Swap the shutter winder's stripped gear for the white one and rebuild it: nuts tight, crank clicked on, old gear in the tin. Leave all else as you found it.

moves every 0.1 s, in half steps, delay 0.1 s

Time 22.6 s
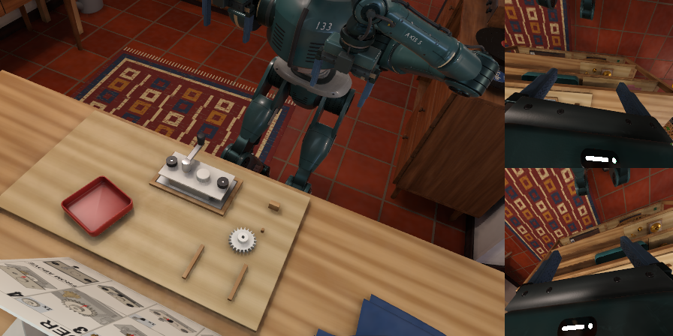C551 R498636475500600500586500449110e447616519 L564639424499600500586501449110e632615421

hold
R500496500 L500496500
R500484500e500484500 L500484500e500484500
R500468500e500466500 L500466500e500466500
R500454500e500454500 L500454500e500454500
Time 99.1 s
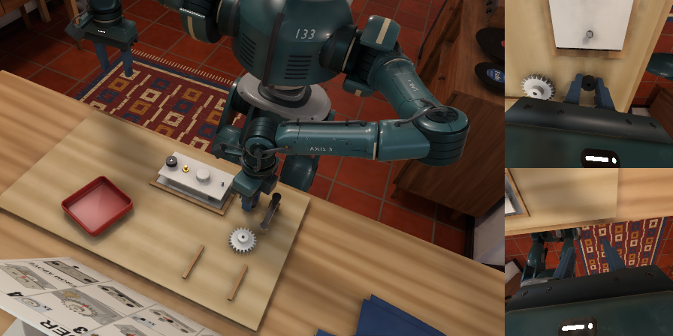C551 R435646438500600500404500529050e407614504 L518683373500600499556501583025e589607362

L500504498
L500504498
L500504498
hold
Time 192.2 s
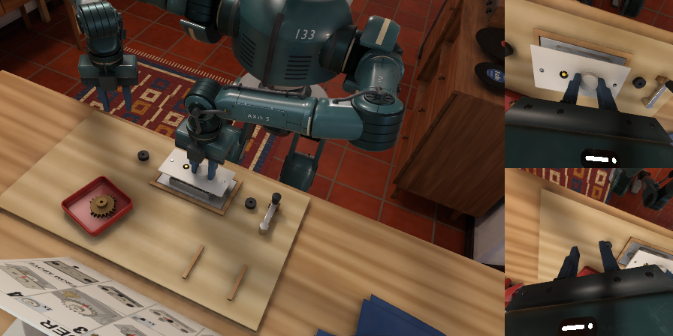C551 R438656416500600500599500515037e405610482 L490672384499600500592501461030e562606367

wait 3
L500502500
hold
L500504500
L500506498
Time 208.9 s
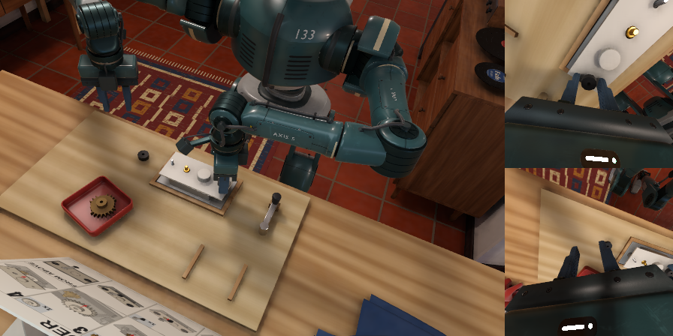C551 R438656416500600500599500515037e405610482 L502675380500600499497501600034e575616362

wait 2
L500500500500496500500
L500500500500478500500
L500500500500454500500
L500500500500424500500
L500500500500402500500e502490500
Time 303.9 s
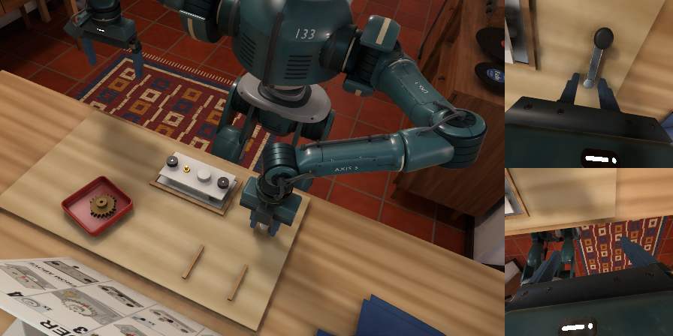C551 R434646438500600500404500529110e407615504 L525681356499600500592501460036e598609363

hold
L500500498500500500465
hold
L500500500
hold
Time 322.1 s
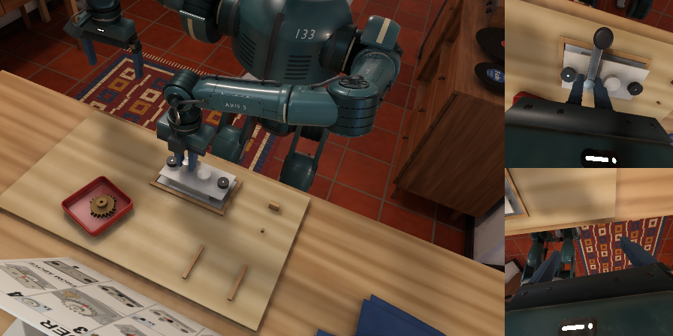C551 R434646438500600500404500529110e407615504 L480672389499600500592501460019e552604371

L500504500
L500506500e500496502
hold
L500508500
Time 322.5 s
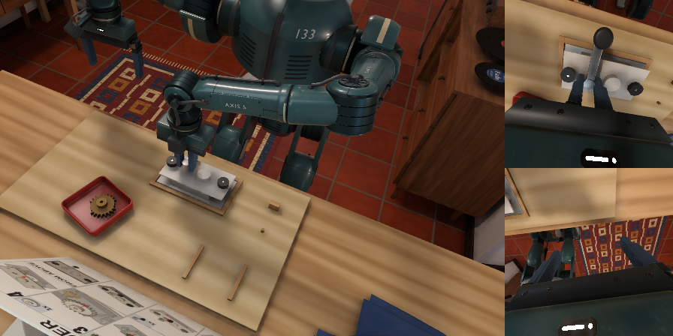C551 R434646438500600500404500529110e407615504 L480672389499600500592501460019e552603372

L500510500
hold
hold
L500504500
L500500500500500500514
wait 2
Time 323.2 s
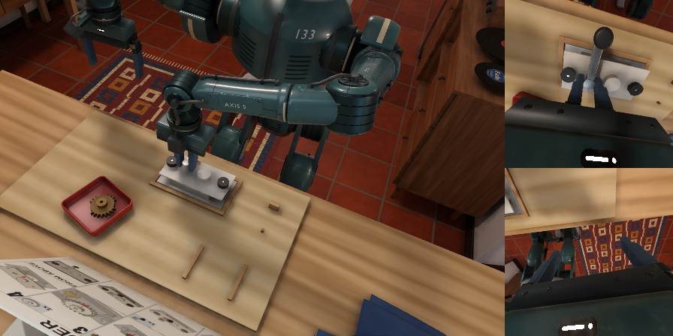C551 R434646438500600500404500529110e407615504 L480672389499600500592501460029e552603372

hold
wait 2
L500498502
L500490502500500500503
L498478502500500500506
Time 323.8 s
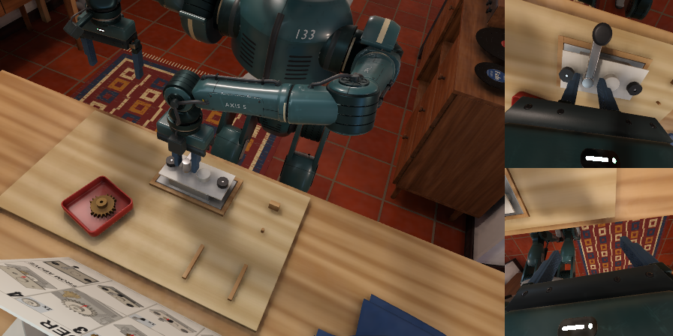C551 R434646438500600500404500529110e407615504 L480672389500600500592500460035e552603372

L498466500
L498460500502500500504
L498456500
L500456500
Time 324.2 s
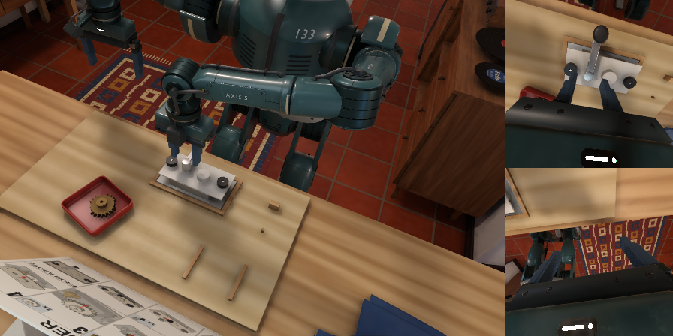C551 R434646438500600500404500529110e407615504 L479663389499600501592501460043e553599373

L500464500
L500474500
L500486500
L500496500500500500503
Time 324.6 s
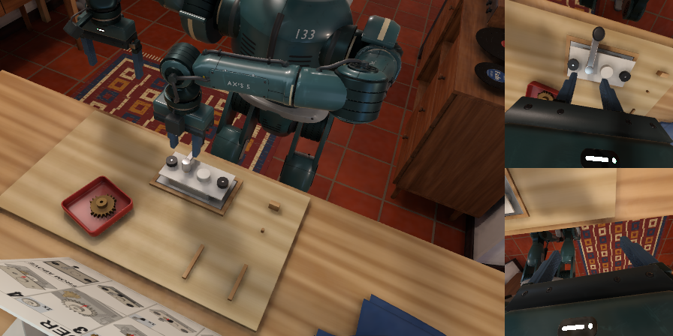C551 R434646438500600500404500529110e407615504 L479657389499600501592501460043e553597373

hold
hold
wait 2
L515490495498500500504e515488497
L535480491498500500512e532480493
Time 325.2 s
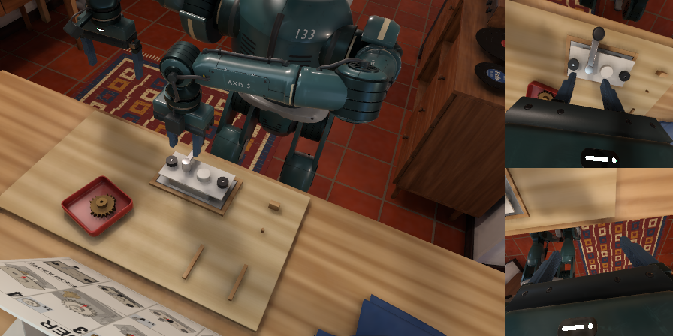C551 R434646438500600500404500529110e407615504 L480657389499600501592501460050e554596373

L556474485500500500500e554478485
L572476481502500500507
L578480478
L580486478500500500507
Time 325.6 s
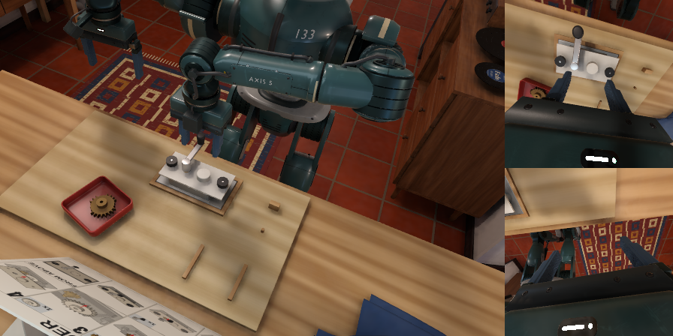C551 R434646438500600500404500529110e407615504 L492652386499600500592501460065e569593369

L580490478
L583490477500500498507e582496491
L583490477e583496495
L583492477500500498507e584500500
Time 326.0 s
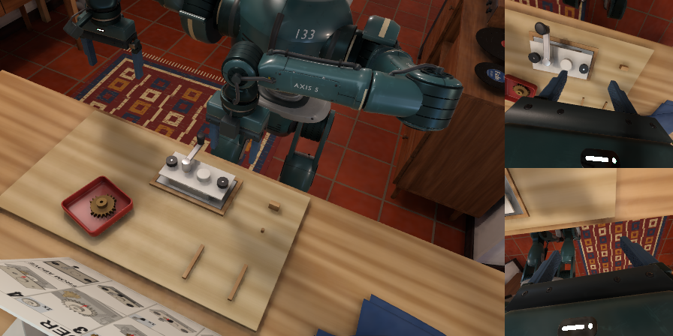C551 R434646438500600500404500529110e407615504 L510650381499600500592501460079e586592367

L585494477
L584492479500500498507
L584490479
L582490479500500500507
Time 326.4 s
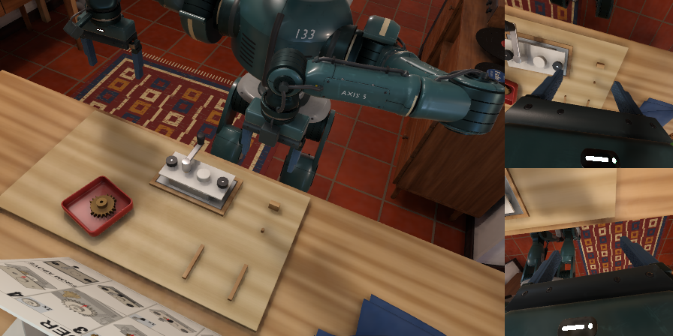C551 R434646438500600500404500529110e407615504 L528648377499600500592501460093e605595368

L583490477
L583490475500500498507
L583490475e579518531
L581492476500500500503e572516536
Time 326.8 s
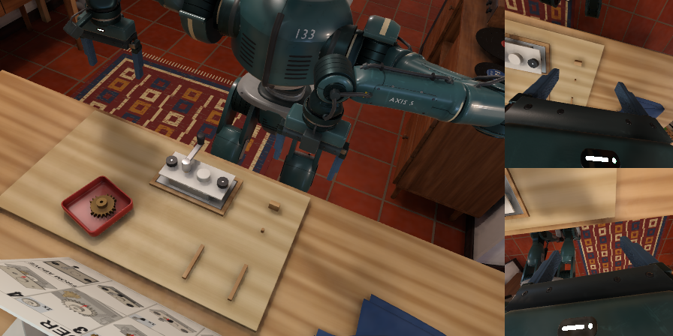C551 R434646438500600500404500529110e407615504 L546646372499600501592501460107e623599374

L567494482
L550496486
L526496493
L509498498
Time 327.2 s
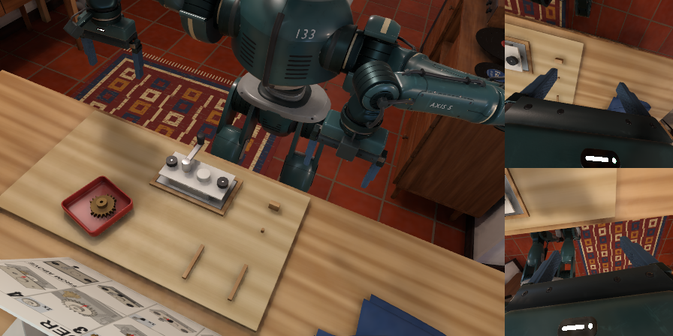C551 R434646438500600500404500529110e407615504 L559645368498600501592502460110e633603379

hold
hold
hold
hold
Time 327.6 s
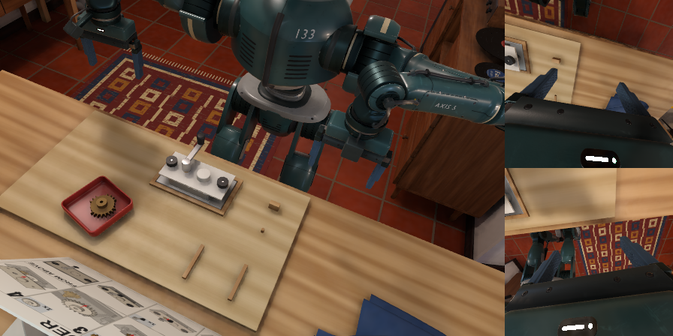C551 R434646438500600500404500529110e407615504 L559645368499600500592501460110e633603379

L500500500
hold
hold
hold
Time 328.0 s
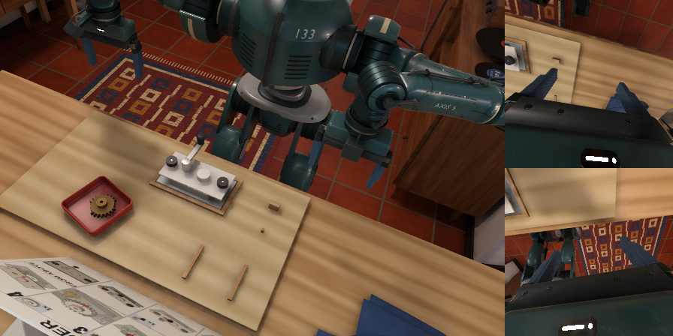C551 R434646438500600500404500529110e407615504 L559645368499600500592501460110e633603379

done
